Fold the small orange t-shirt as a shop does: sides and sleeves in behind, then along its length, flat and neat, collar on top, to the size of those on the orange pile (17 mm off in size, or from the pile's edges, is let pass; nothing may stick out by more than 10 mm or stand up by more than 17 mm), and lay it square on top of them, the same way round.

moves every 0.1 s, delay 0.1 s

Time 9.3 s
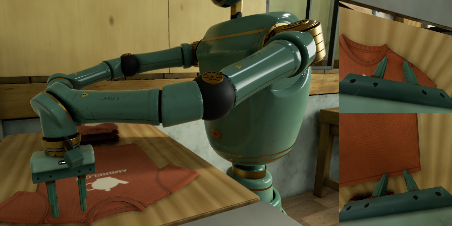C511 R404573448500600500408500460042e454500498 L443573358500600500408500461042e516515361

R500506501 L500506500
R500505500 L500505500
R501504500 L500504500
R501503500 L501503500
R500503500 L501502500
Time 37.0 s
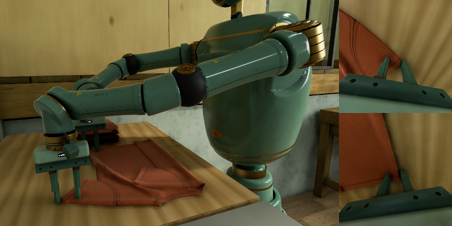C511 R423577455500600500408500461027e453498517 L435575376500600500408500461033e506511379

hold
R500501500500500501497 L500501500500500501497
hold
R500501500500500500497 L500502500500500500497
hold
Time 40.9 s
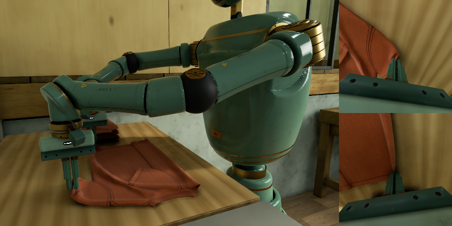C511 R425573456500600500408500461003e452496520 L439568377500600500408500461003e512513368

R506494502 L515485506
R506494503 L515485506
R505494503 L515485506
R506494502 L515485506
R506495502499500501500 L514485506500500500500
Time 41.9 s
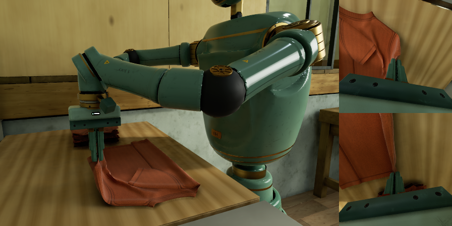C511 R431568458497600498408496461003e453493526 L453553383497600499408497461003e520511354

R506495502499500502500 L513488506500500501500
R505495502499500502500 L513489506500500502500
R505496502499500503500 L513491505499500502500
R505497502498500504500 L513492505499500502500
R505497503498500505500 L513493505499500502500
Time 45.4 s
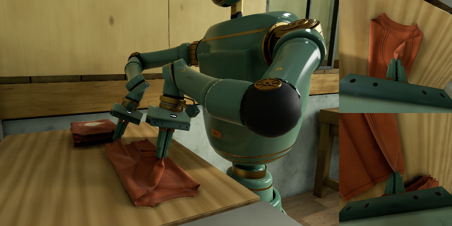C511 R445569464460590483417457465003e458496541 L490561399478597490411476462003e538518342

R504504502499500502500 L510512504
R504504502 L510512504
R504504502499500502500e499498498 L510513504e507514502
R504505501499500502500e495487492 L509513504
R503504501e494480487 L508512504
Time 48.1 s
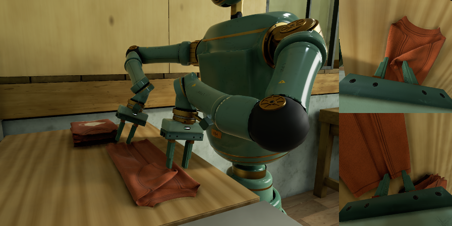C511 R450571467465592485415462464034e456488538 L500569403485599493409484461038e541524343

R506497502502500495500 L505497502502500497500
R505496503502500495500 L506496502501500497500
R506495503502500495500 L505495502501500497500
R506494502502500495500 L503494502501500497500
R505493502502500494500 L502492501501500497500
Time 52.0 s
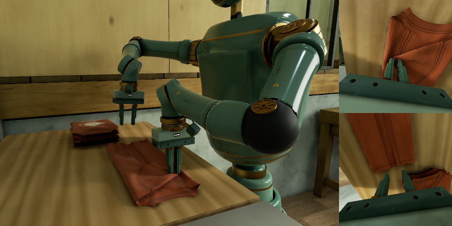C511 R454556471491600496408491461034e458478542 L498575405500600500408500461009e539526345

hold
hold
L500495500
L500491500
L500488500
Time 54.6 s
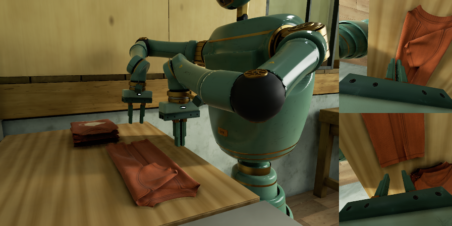C511 R462556479492600497408491461034e465478549 L503557417500600500408500461005e536513354

R500500500
hold
hold
hold
L499500495500507500540
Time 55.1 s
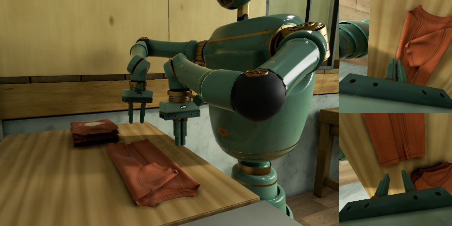C511 R462556479492600497408491461034e465478549 L503557418500600500408500461005e536513354

L497500489500515500540
L496500487500518500540
L496500487500518500540
L495500487500518500540
L495501487500518500536
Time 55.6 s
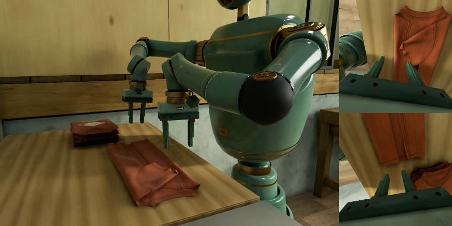C511 R462556479492600497408491461034e465478549 L501557412501600500401501486085e540515351

L496501487500518500500e508508498
L496500487500518500500e508508498
L496500487500518500500e508507498
L496500487500517501500
L496500487500517501500
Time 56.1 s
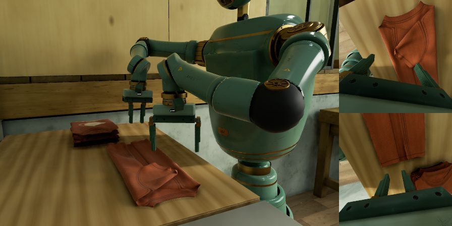C511 R462556479492600497408491461034e466478549 L499558405501600500402501519110e544519350

L496500488500518500500
L496501488499518500500
L496500487499518500500
L496500487500518500500
L496500487500517500500
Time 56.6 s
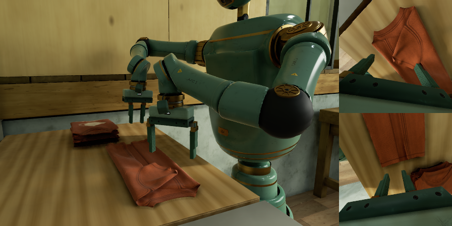C511 R462556479492600497408491461034e465478549 L496558398501600500413501550110e547521349

L496501487500517500500e506509501
L495500487500518501500
L496500488500518501500
L496500487500517500500
L496500487500517500500
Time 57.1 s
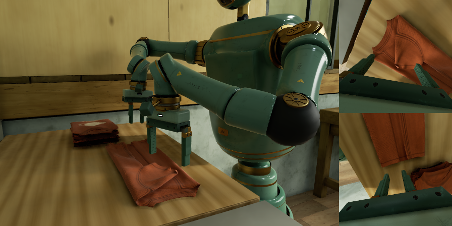C511 R462556479492600497408491461034e465478549 L494558392500600500434500575110e550524349

L496500488500518500500
L496500488500518500500e503499498
L496500488500517500500e502498497
L497500492500510500500
hold
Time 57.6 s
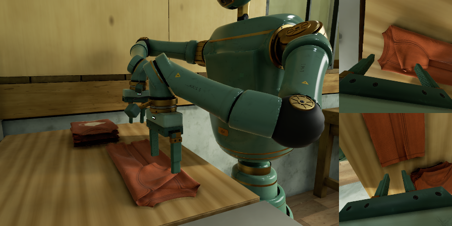C511 R462556479492600497408491461034e465478549 L491559385500600501460500592110e551525349

hold
L501499500499500501500
hold
L501500500500500500500
hold
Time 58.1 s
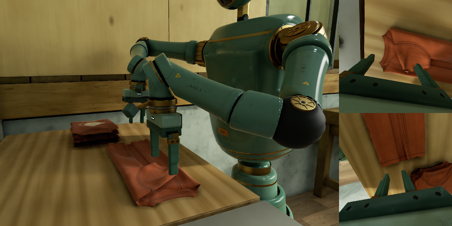C511 R462556479492600497408491461034e465478549 L491559385500600500461500592110e551525349

R501500499
R504500497499500498500
R508500495497501496500
R511500492495502494500e500502499
R515500488494502492500e500500500
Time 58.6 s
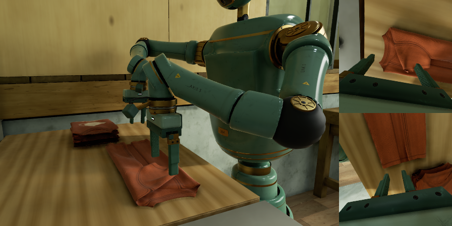C511 R464556477496600494408494462034e465479549 L491559385500600500461500592110e551525349

R518498484493502490500e499502498
R521496481491503487500e499503499
R524496479490505485500e499505500
R526491474488506483500e500505501
R528487471486508482500e500506501
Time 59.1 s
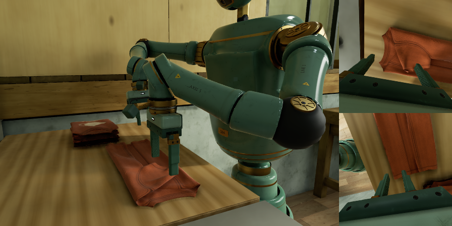C511 R474555468516597479406509468034e465480548 L491559385500600500461500592110e552524349

R527483468485510480500e499507499
R525479464484512478500e499508500
R522473461483514477500e499508499
R518467460483517476500e499508498
R511463459483520474500e499510499
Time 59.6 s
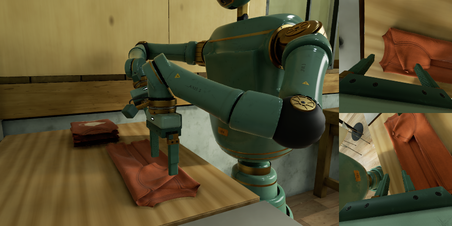C511 R487544450541576449409536481034e464484547 L491559385500600500461500592110e551525349

R501460459483522473500e500511500
R492458460484524472500e500513501
R482458463485527471500e500512500
R471461466487530471500e500512501
R461466471489531470500e500512500
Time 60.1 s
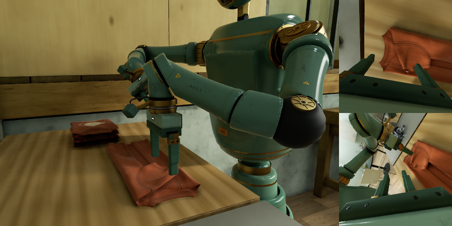C511 R483524429539536415433574501034e464488546 L491559385500600500461500592110e552525349

R454473477491533470500e500512499 L500499500
R447482483494534470500
R443492490497535469500
R443503497500535469500e500513498
R445513503503535471500e500513497
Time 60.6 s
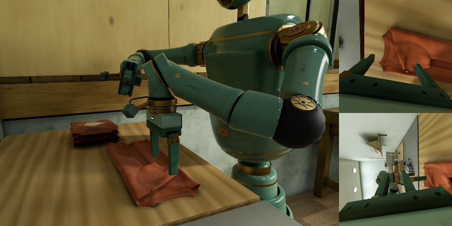C511 R457514420496516401488598517034e463493545 L491559385500600500461500592110e551525349

R449523509507534472500e499512494
R457530514510533473500e499511492
R468537520514531474500e499511491
R480541524516528475500e499510491
R492543528518524475500e499509490
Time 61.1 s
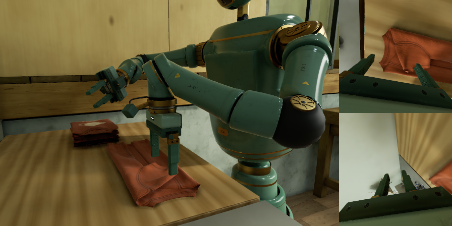C511 R435529427457544421546586522034e463499542 L491559385500600500461500592110e551525349

R501542530520521476500e499509491
R510538531521517477500e499508491
R518534531521513479500e499508491
R523528530520509481500e499507492
R525523529520506482500e499507492
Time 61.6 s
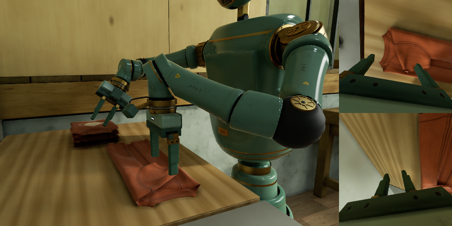C511 R439549442463582457582551526034e463504538 L491559385500600500461500592110e551525349

R526518527519504483500e500506492
R525513524517502485500e500506492
R524508522515500487500e500505493
R521505519514498489500e500505494
R518503517512497491500e500504495
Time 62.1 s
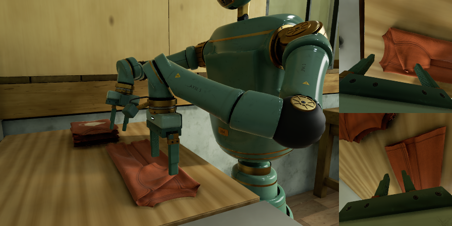C511 R451557455486598485593518532034e463507535 L491559385500600500461500592110e551525349

R516501514510497492500e500504496
R513501511508497493500e500503496
R509500508506498495500e500502497
R507499506504498496500e500502498
R504499504
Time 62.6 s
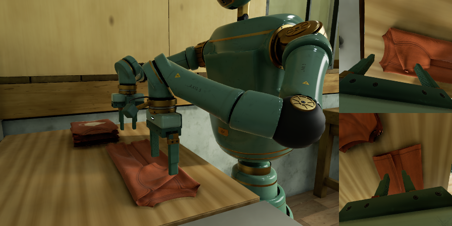C511 R458557461499600499592502538034e463508534 L491559385500600500461500592110e551525349

hold
hold
hold
R501503500501500500540 L493503517
R501507500500500500540 L487506532
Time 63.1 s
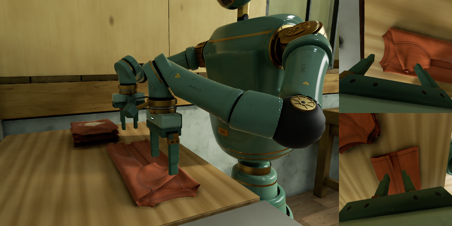C511 R459558461500600500592500539046e463509533 L490559387500600500461500592110e550525350

R500511501500500500540 L484508538
R500512501500500500536 L487509532
R501512500 L491510524
R501513499 L494511517e493513516
R500515500 L496513511
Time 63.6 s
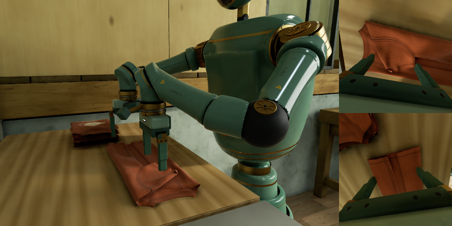C511 R459564461500600500592500539110e464513533 L484564402500600500461500592110e540529360

R500517500 L498514506
R501517500 L499514502
R501516500 L500514501
R501513500 L501512501
R500511500 L501510501
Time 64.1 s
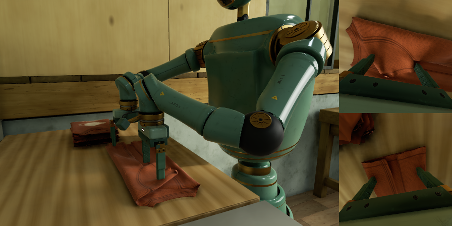C511 R459573462500600500592500539110e466518533 L483572404500600500461500592110e542535364

R500509500 L501508500
R501508500 L500507500
R501505500 L500505500
R501504500 L501504500
L501503500
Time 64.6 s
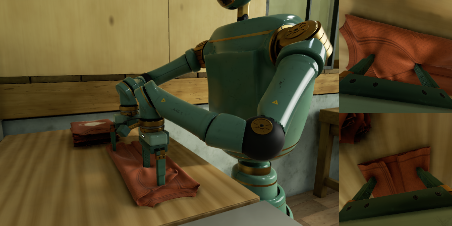C511 R459576462500600500592500539110e467520533 L483575404500600500461500592110e543537365

hold
hold
hold
R497502499500497500500 L503501502501497500500
R494502498500495500500 L505501503501495500500
R492502497500493500500 L507501503500493500500
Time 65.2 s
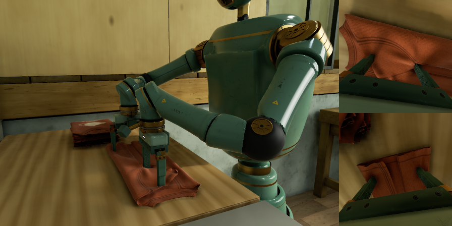C511 R458576461500600500591500542110e467520533 L484575404500600500459500591110e543537365

R492501496500493500500 L507501503500493500500
R492501496500493500500 L506501504501493500500
R492501496500493500500 L506501504501493500500
R493501496500493500500 L507501504501493500500
R493501496500493500500 L507501504501493500500e504503500
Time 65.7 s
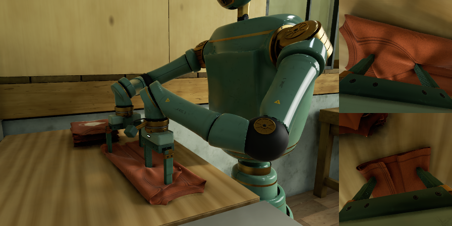C511 R454576459500600500585500552110e467520530 L487575405500600499448500585110e545537363

R493501495500493501500 L507501504501493500500
R493501495500493501500 L506501505500493500500
R493501495500493500500 L506501505500493500500
R493501495500493500500 L506500505501492500500
R493501495500493500500 L506501505501492500500
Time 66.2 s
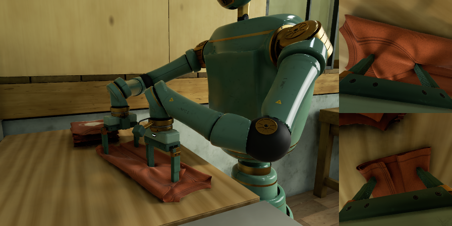C511 R451576457500600500578500562110e467520527 L490575408500600499438500578110e545537363

R494501495500493500500 L505501505501493500500
R496501496
hold
R499501500
hold
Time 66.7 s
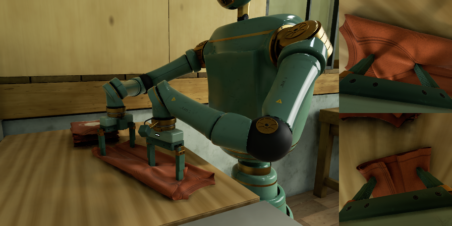C511 R449576455500600500573500568110e466521525 L491575409500600500432500573110e545536362

R499501500500499501500 L502501501500499500500
R497501497500497501500 L503501503500496500500
R494501495500494500500 L505501505501493500500
R493501493500492500500 L506500506501492500500
R493501493500492500500 L506500507501492500500
R493501493500492500500 L506501507500492500500
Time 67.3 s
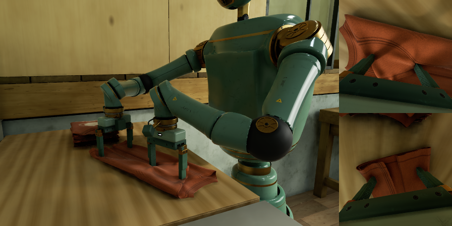C511 R447577453500600500567500574110e466521522 L493575411500600500426500567110e545536362

R493501492500492501500 L506501507500492500500
R494501492500492501500 L505500507501492500500
R494501492500491500500 L505500507501492500500
R494501492500491500500 L505501507500492500500e501503502
R495501492500492500500 L505501507500492501500
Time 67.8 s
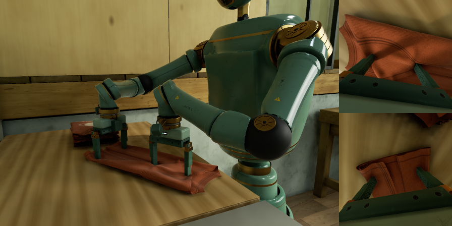C511 R443577449501600500555500583110e466521516 L496575414500600500417501556110e545535362

R495501491500492501500 L504500507501492501500
R495501491500492501500 L504500507501492500500
R495501491500492500500 L504501508501491500500
R496501492500492500500 L504501508500491500500
R496501491500492500500 L504500508500492500500
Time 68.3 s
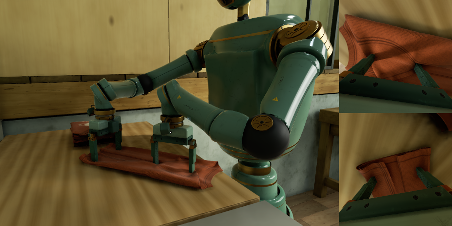C511 R441577444501600500543499590110e467520511 L498575417500600500410500543110e543535363

R496501491500492501500 L503500508500492500500
R496501491500491501500 L503501508501492500500
R497501490500491500500 L502500508501492501500
R497501490500492500500 L502500508500492501500
R498501490499492500500 L502500508500492500500
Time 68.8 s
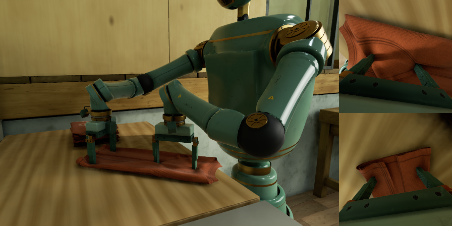C511 R439577440500600501529499596110e468520505 L499575421500600500404500529110e541534364

R498501491499492500500 L502501508500492500500
R498501490500492500500 L502501508501492500500
R498501490500492501500 L502500508501492501500e499503505
R498501490500492501500 L502500508500492501500e498503505
R499501491500492500500 L501500508500492500500
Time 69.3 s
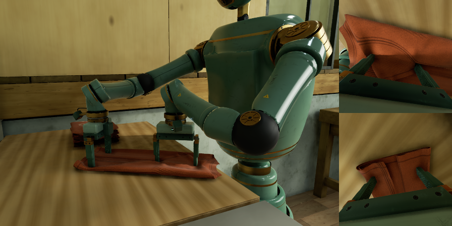C511 R438577435500600500515500599110e469519499 L500575425500600500401500515110e540534366

R499501490500491500500 L501501508500492500500
R499501490500491501500 L500501508500492500500
R500501489500492501500 L501500508500492501500
R500501490500492500500 L500500508500492501500
R500501490499492500500 L500500509501492500500
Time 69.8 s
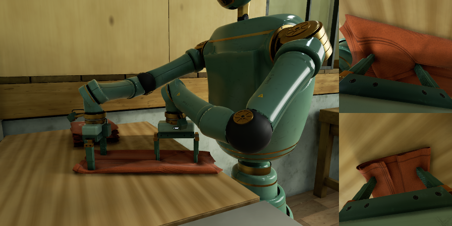C511 R437577430500600501502499600110e470518494 L501575429500600499400500502110e537534368

R500501490499492500500 L500501508501492500500
R501501490500492500500 L500501508500492501500
R501501490500492500500 L499500508500492501500
R502501490500491501500 L499500508500492500500
R502501490500491501500 L498500508500491500500
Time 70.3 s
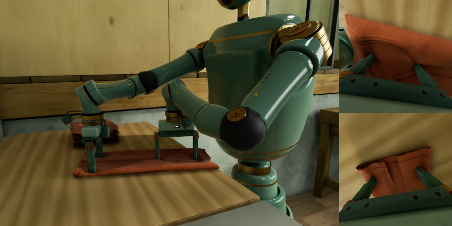C511 R438577425500600500486500599110e473516487 L500575433500600500401500486110e534533371

R502500490500492500500 L498500508500491501500
R502500490500492500500 L499501508500492501500e498503507
R502501490500492500500 L498501508500492500500
R503501490500492500500 L498500508500492500500
R503501491499492500500 L498500508500492501500
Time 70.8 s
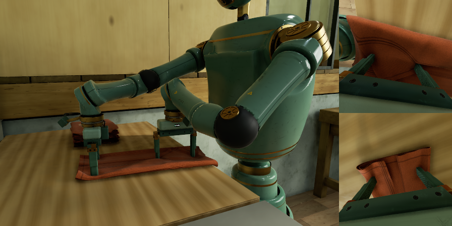C511 R439577420500600501472500596110e476514480 L499575437501600500404501471110e532533374

R504501491499492501500 L498500507500492501500
R504500492500492501500 L497500507500493501500
R503500494 L498501505500496500500
R501501497500498500500 L499501501500498500500
hold
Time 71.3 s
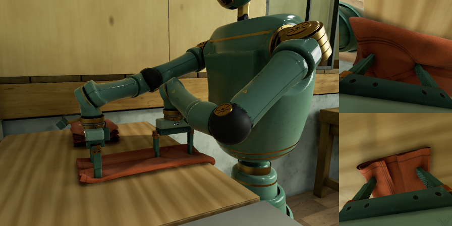C511 R440577416500600500461500592110e478513477 L498575440501600500408500461110e530532376

L500500500
R500499500 L500499500
R500494500 L500494500
R500487500 L500487499
R500482501 L500483499
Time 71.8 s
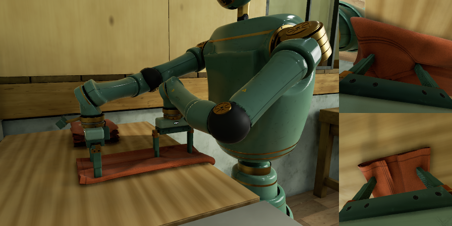C511 R440574416500600500461500592110e477513478 L498573440500600500408500461110e529530375

R500481501 L500482499
R500482501 L500483499e494490497
R501484500 L500484499
R500490501 L500490500
hold
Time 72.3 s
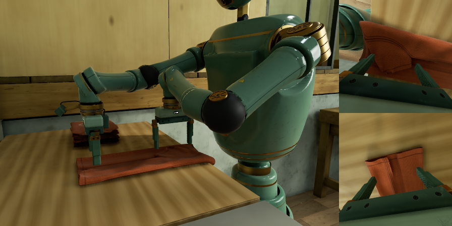C511 R440566416500600500461500592110e474510480 L498565440500600500408500461110e525524374

hold
hold
R498497504500507500496 L499496492500500500496
R496495509500513500500 L498493484
R495494511500517500496 L496492481500500500496
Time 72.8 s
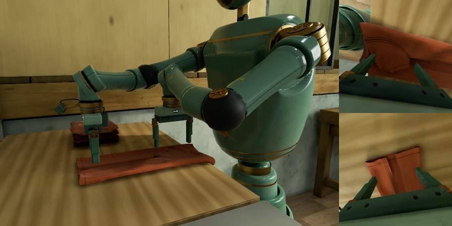C511 R439565418500600500470500595106e473510481 L498563437500600500408500461106e526523371

R495495511500517500500 L494493481
R495494511500517499496 L492494481500500500496
R495495510500517499500 L491494481
R495495509500516500496 L491494482500500500496
R496496509500516500500 L490494482e505499493
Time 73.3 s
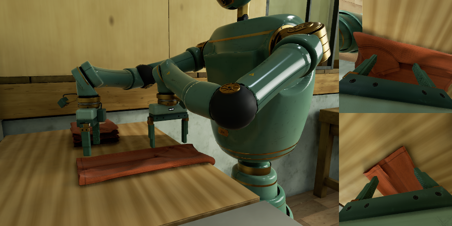C511 R436563423500600500500500600094e471510486 L493560427500600500408500461094e529520365

R496496509500517500496 L488496483500500500496
R496497508500517500500 L487497484
R496497507500517500496 L486498485499500500496
R497497506500516500500 L484498485
R497498506500517500496 L483499486500500501496
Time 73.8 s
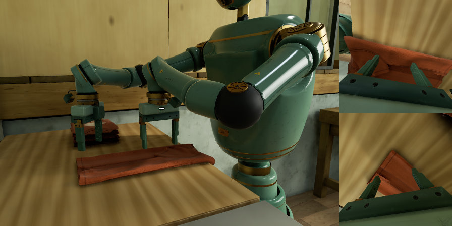C511 R434561427500600500530500595086e469510490 L486559418501600500408501461086e530519363

R496498506500518500500 L481499486
R496498506500518500496 L479500485500500500496
R497498506500518500500 L477500485e497502507
R497499505500518500496 L475500485499500501496e496503509
R497499505500518500500 L474500485e494502509
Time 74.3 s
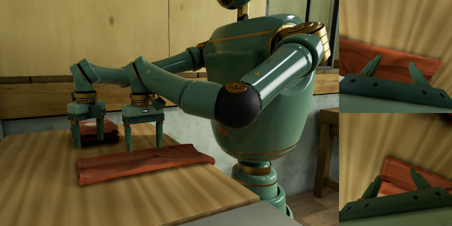C511 R432561430500600500559500580074e468509493 L474558411500600500408500461074e529520365

R498499504500518499496 L473500485500500500496e492500509
R498499504500518499500 L473500485e491499511
R498499503500518500496 L474499486500500501496e491498512
R499499502500517500500 L474499488e490498514
R500500500500514500496 L475500490499500501496
